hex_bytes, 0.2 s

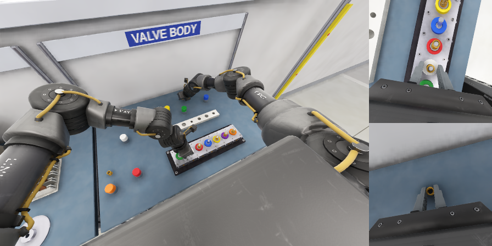R -14 633 720, -26 79 56, 91 0 42, 18. L 25 579 267, 36 92 18, 43 1 -90, 33. Base. Camera 652, 0 80 60, 100 0 0

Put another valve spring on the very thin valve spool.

8368037BE800800800FFF81F7FC7BC800800800B22800800800
